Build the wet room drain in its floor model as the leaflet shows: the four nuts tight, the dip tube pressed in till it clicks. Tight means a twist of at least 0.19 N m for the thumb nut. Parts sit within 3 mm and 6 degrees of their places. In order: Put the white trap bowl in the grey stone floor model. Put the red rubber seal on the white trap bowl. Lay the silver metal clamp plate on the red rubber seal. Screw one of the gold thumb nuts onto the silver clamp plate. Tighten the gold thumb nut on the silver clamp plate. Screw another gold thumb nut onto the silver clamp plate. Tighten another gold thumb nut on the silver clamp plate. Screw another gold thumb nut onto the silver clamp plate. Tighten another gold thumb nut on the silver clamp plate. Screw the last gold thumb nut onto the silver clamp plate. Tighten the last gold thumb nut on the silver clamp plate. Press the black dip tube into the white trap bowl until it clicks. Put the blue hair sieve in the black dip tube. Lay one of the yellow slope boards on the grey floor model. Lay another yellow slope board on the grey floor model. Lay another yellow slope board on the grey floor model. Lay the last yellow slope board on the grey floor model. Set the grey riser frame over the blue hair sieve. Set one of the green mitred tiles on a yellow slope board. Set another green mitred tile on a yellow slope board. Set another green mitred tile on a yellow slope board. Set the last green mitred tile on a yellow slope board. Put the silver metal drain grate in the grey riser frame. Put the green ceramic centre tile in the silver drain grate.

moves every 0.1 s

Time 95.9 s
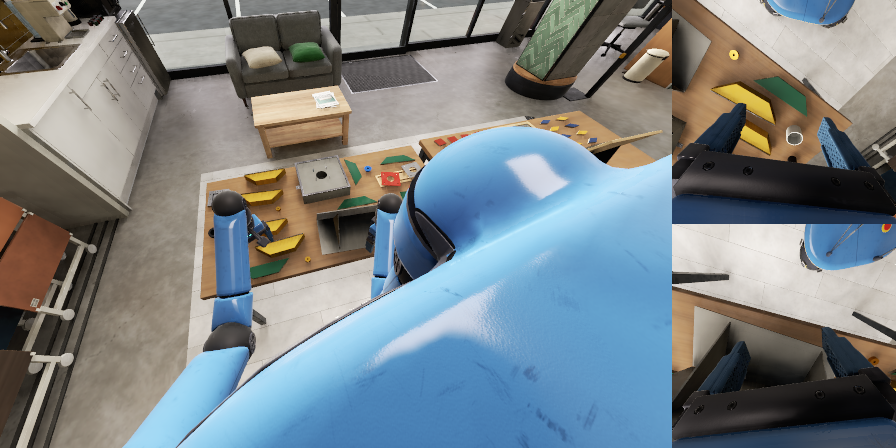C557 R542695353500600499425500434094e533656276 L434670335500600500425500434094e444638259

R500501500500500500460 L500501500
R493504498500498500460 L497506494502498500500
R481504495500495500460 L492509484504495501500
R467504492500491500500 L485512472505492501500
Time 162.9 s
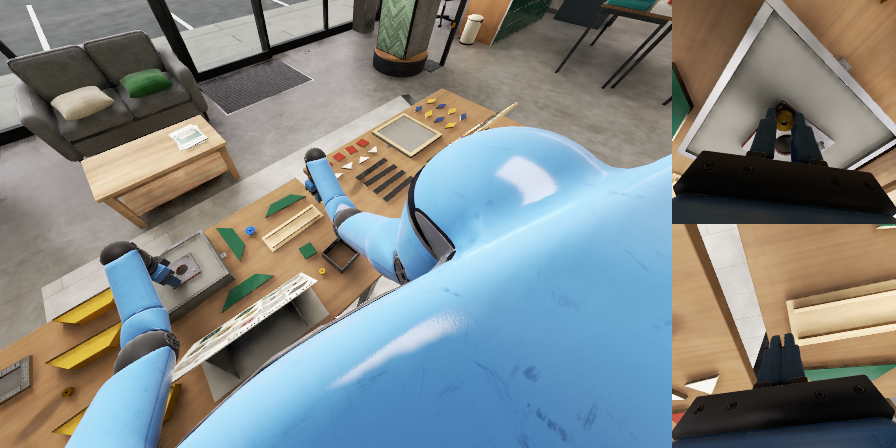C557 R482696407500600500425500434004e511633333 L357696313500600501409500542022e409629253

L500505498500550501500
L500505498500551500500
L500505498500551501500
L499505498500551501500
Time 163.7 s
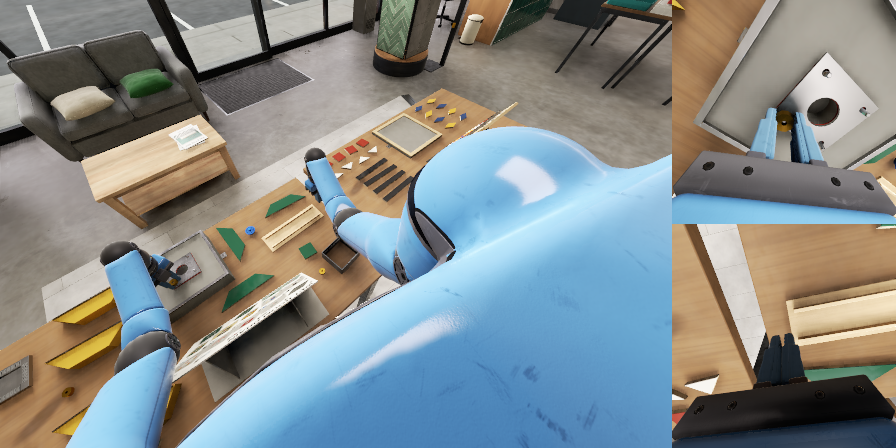C557 R482696407500600500425500434004e511633333 L357696313501600501541499591022e409630253

L499505499500529500512
hold
hold
L500504499500500500500
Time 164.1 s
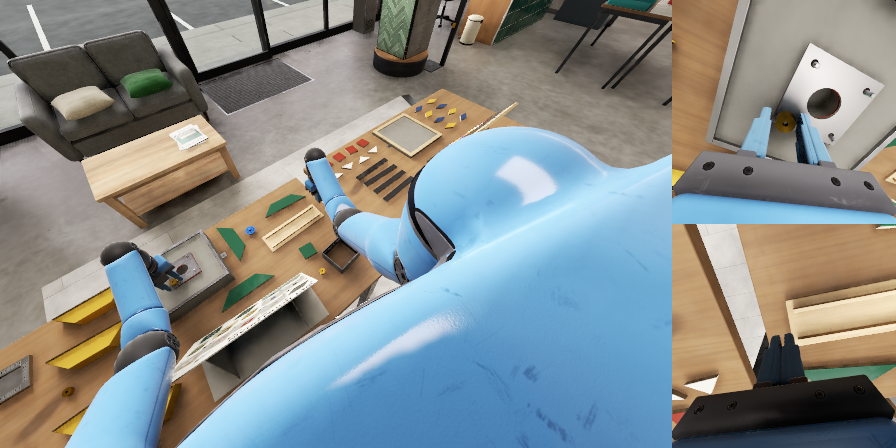C557 R482696407500600500425500434004e511633333 L357697313501600500556499583034e409630253

L500503500
L500503500500496501500
L501503500500477501500
L501504500500457500500
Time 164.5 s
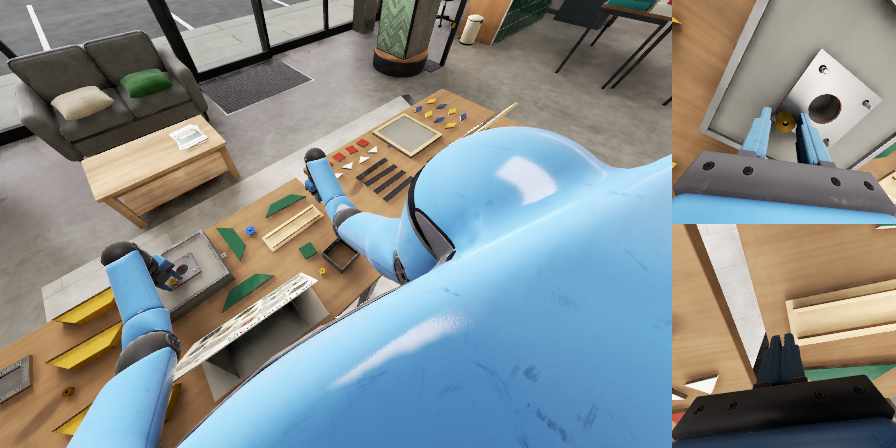C557 R482696407500600500425500434004e511633333 L357696313500600500543500590034e410630253

L500504500500448499500
L499504500500446500500
L500504500500447500500
L501504500500447500500
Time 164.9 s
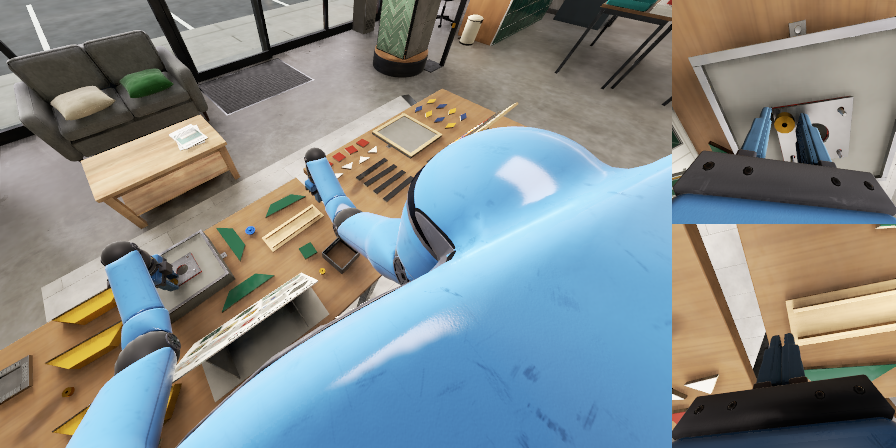C557 R482696407500600500425500434004e511633333 L357697313500600501455500589034e410630253

L500503500500446500500
L500503500500447500500
L500504500500447500500
L500504500500447500500
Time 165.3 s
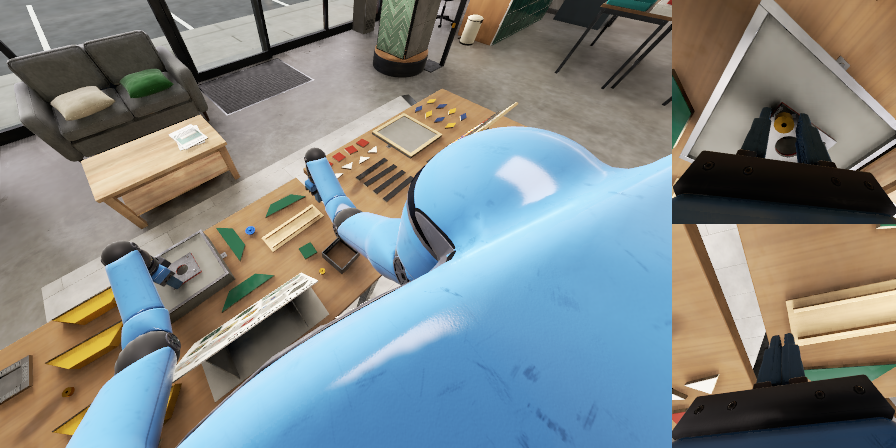C557 R482696407500600500425500434004e511633333 L357697313500600500404500528034e410630253

L500504500500446500500
L500503499500446499500
L501503499500447499500
L500503500500447500500
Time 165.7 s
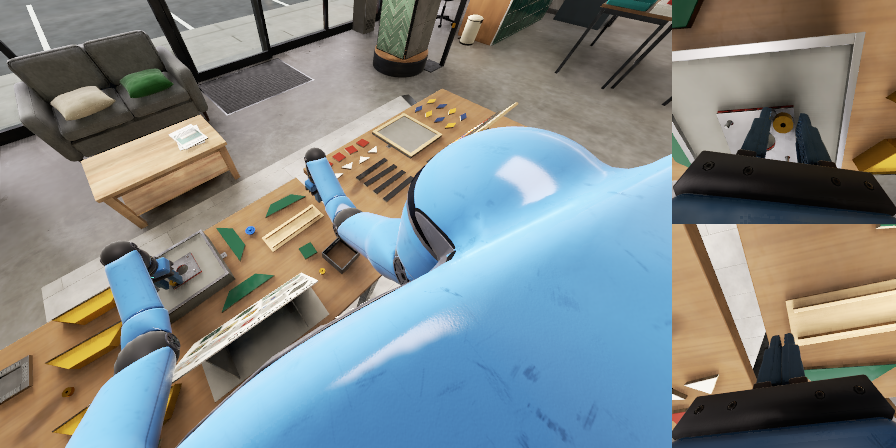C557 R482696407500600500425500434004e511633333 L357697313500600500415500448034e409630253

L500504500500447500500
L500504500500447500500
L500503500500446500500
L500503500500447500500
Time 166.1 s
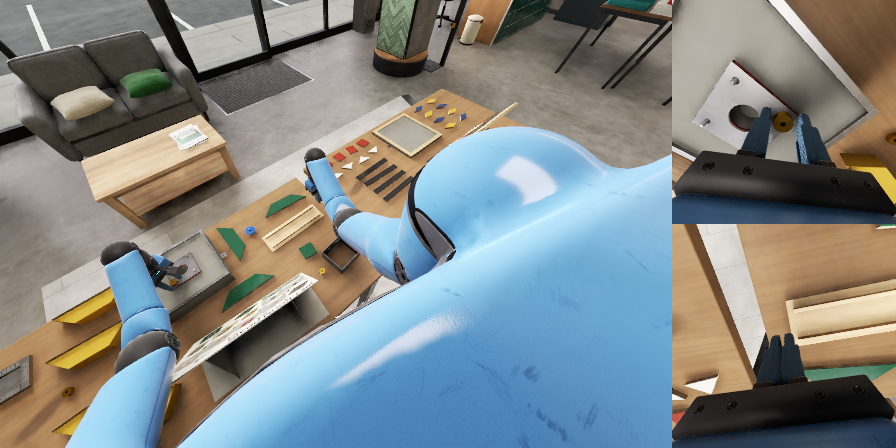C557 R482696407500600500425500434004e511633333 L357696313500600500480500402034e410630253

L500504500500447500500
L500504500500447500500
L500503500500447500500
L500503500500446500500
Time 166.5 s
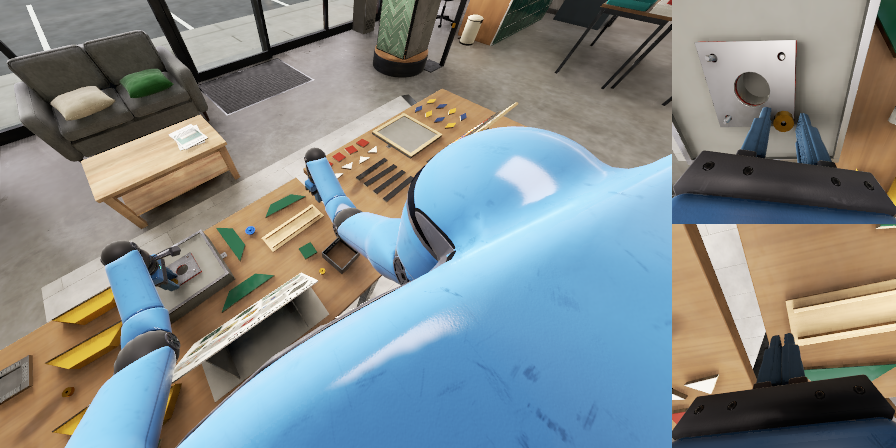C557 R482696407500600500425500434004e511633333 L357696313500600500558500419034e409629254

L500504499500446500500
L500504499500447500500
L501504500500447500500
L501503500500446500500
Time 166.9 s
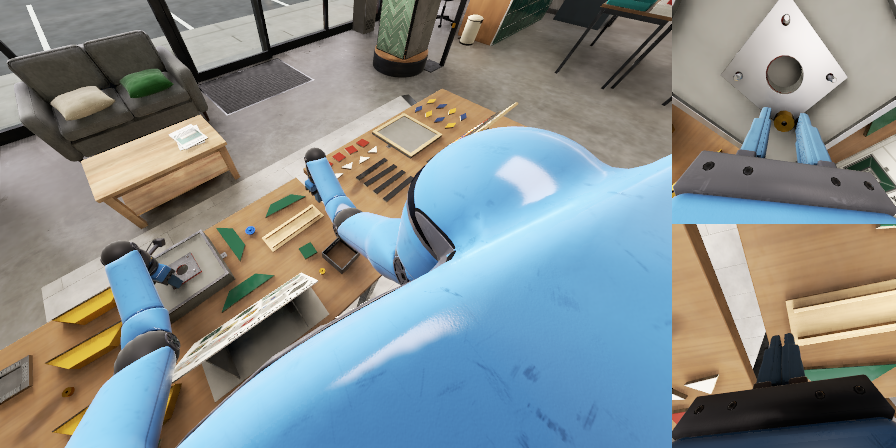C557 R482696407500600500425500434004e511633333 L357697313500600500597500477034e409629254

L500503500500447500500
L500504500500451500500
L500504500500470500500
L500504500500489500500
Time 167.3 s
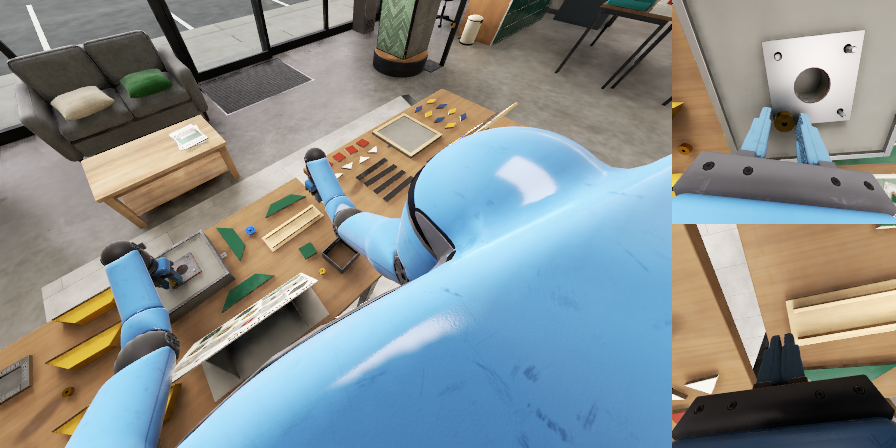C557 R482696407500600500425500434004e511633333 L357697313501600500590499544034e409629253

hold
L500503500500500500466
hold
hold
hold
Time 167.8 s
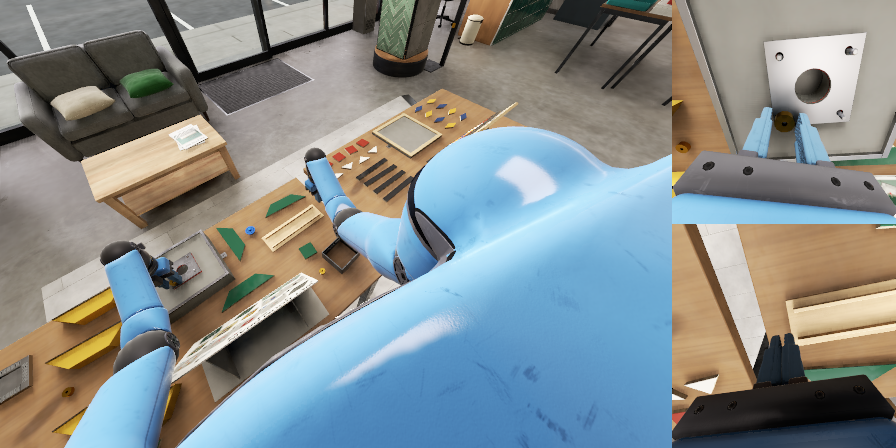C557 R482696407500600500425500434004e511633333 L357696313501600500590499544032e409629254

hold
hold
hold
hold
L500504499500523501500
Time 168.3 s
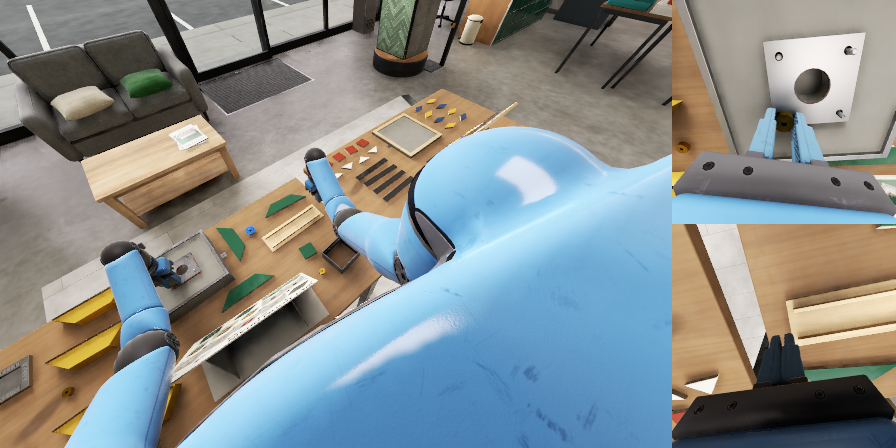C557 R482696407500600500425500434004e511633333 L357696313501600500592499540024e409629254

L500504499500546501500
L500504499500553500500
L500504499500553500500
L500504499500553500500
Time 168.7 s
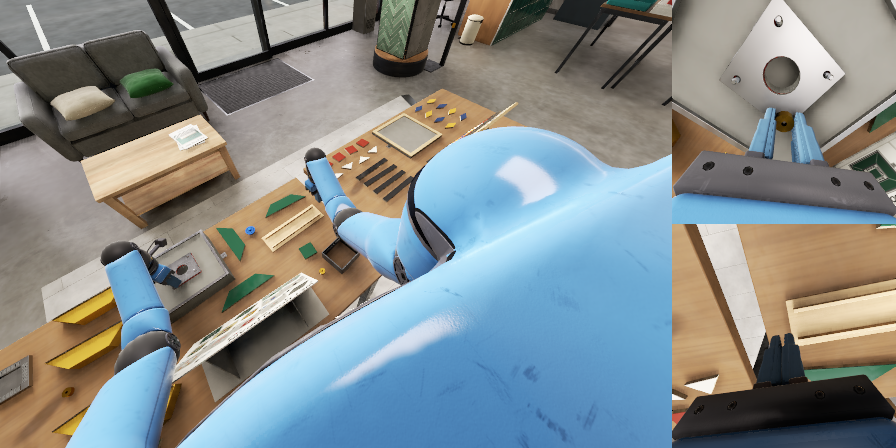C557 R482696407500600500425500434004e511633333 L357696313500600500592500461024e410630253

L500504499500554500500
L500504499500554500500
L500504499500553500500
L500504499500553500500
